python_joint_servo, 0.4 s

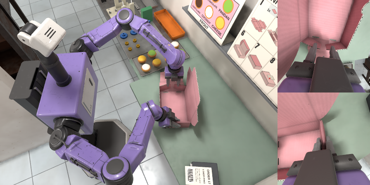R joints 113 36 59 117 -103 -76 117, 552 -111 45, 64 -3 -76, -5 -100 -1, 19. L joints 111 29 66 85 -41 -92 -16, 554 117 73, 1 -6 -100, -100 6 -1, 45. Torso joints 680. Base. Camera 424 -507 1018, -6 52 -85, 100 -2 -8
right.servo_j([1.966, 0.630, 1.038, 2.037, -1.799, -1.320, 2.039])
right.gripper.move(0.019)
left.servo_j([1.943, 0.513, 1.158, 1.488, -0.715, -1.601, -0.285])
left.gripper.move(0.045)
torso.move(0.680)
base.move(0.000, 0.000, 0.000)

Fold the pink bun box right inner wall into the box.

right.servo_j([1.888, 0.604, 1.003, 2.023, -1.986, -1.338, 2.162])
right.gripper.move(0.011)
left.servo_j([1.957, 0.505, 1.142, 1.466, -0.694, -1.648, -0.283])
torso.move(0.679)
